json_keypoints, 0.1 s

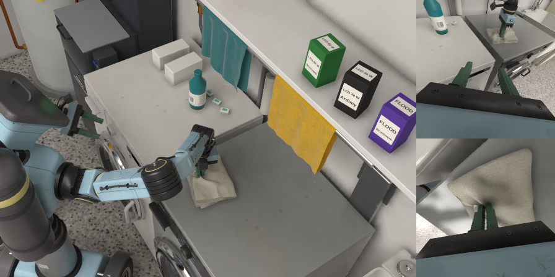R 249 -554 30, 0 0 -100, 42 -91 0, 6. L 270 -170 148, 17 -88 -45, -99 -15 -7, 58. Camera -727 -746 1422, 63 11 -77, 21 -98 3
{"right": {"points": [248.5, -554.5, 150.1, 243.5, -542.1, 30.1, 254.4, -565.9, 30.0]}, "left": {"points": [250.2, -64.4, 201.2, 231.5, -175.8, 144.8, 308.7, -164.0, 150.2]}}

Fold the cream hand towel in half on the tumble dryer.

{"right": {"points": [255.2, -550.5, 167.1, 250.2, -538.0, 47.1, 261.0, -561.7, 47.0]}, "left": {"points": [250.0, -64.5, 200.9, 231.3, -175.9, 144.6, 308.5, -164.1, 150.0]}}
